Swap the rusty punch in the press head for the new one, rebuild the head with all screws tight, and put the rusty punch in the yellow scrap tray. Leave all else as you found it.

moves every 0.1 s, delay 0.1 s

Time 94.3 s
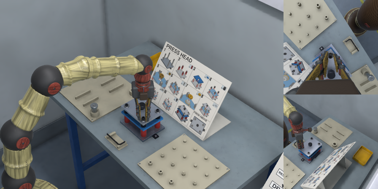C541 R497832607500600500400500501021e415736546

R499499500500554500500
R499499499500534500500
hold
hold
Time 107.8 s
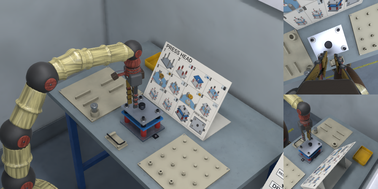C541 R486824620500600500529499404025e410735549

R491499508501552500500
R492500508501553500500
R492500508500553500500
R492500509500552500500
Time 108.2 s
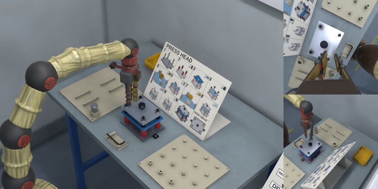C541 R482824624500600500452500412025e409735550

R492501509500552500500
R492503507500553500500
R493505506501553500500
R493506506501552499500
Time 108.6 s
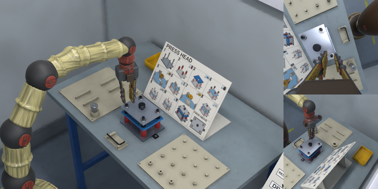C541 R479826628500600499404500472025e409735552

R495507504500550499500
R497507502500544500500
R500505500500527500500
R500500499501510500500
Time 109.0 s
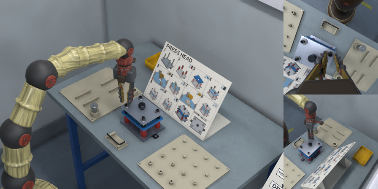C541 R477829630500600500408500539025e409736554

hold
R500498498
hold
R500499499
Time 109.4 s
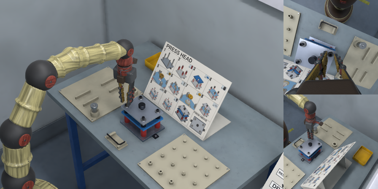C541 R477829630500600500409500542025e409736553

hold
R500499499
hold
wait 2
R500503498
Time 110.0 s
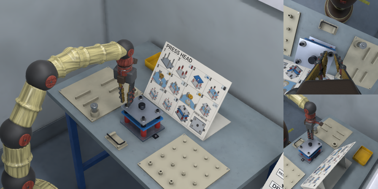C541 R477830630500600500409500542025e409736553

R499507498
R499508499
R499506499
hold
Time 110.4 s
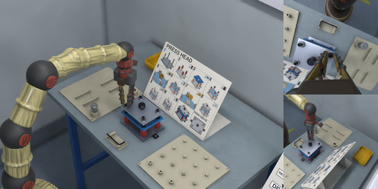C541 R477832630500600500409500542025e409736554

hold
hold
R500498499500500500475
hold
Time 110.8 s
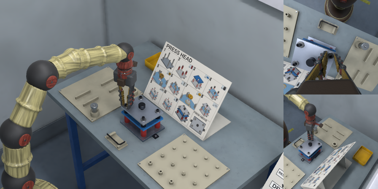C541 R477833630500600500409500542025e409736554

R500499499
hold
hold
hold
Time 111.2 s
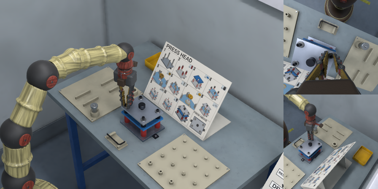C541 R477833630500600500409500542016e409737554

hold
hold
hold
hold
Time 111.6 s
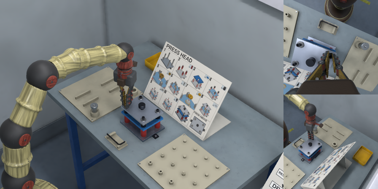C541 R477833630500600500409500542010e409737554

hold
hold
R500498498500476500500
R500498498500452500500
R500498498500443500500
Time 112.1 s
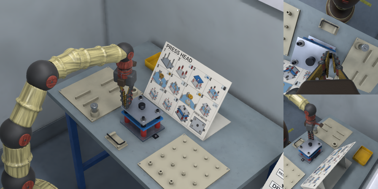C541 R477833630500600500404500529010e409737554

R500499498500442500500
R500499498500441500500
R501499498500442501500
R501499498500442501500
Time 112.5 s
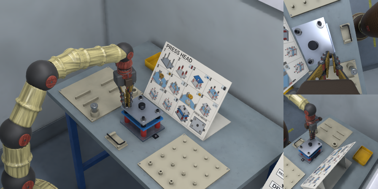C541 R477833629501600500416501446010e409736554

R501499499500442500500
R501499499500442500500
R501499499500442500500
R501499499500442500500
